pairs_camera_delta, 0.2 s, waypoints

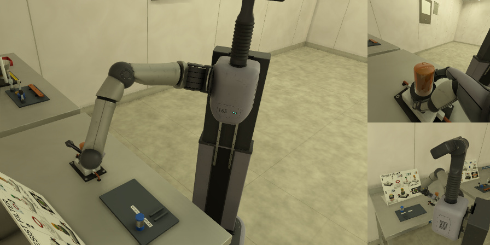R -375 135 1117, -65 39 65, 49 -43 76, 53, tips 13 6 105, 20 71 105, 5 71 105, -9 37 46. Base. Camera 776, 7 -85 -52

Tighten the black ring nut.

position x=+0 y=+2 z=-1 rotation rx=-1.7 ry=+15.6 rz=+9.5 grip=-14 thumb thumb_x=+4 thumb_y=+18 thumb_z=-1 index index_x=+0 index_y=-8 index_z=+0 middle middle_x=+0 middle_y=-8 middle_z=-2 ring ring_x=+0 ring_y=+0 ring_z=+0 | base forward=+0 left=+0 turn_left=+0.0
